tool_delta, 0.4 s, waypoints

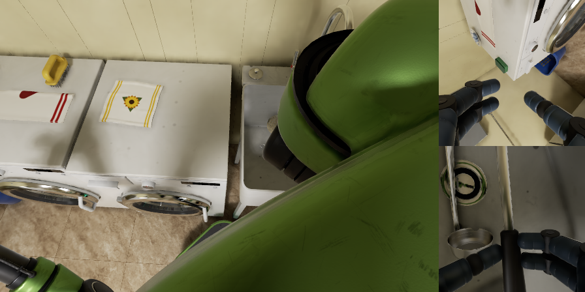R 465 939 505, 5 99 13, 39 -14 91, 14, tips 0 -17 129, 12 14 129, -12 15 129. L -657 562 129, -64 52 57, -3 72 -69, 27, tips 0 23 146, 12 -22 147, -12 -22 147. Camera 1082, 0 90 44, 100 0 0

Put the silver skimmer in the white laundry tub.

R500488584500500500486t500515491i500489494m500488494 L540561543500500500501t500500500i500500500m500500500
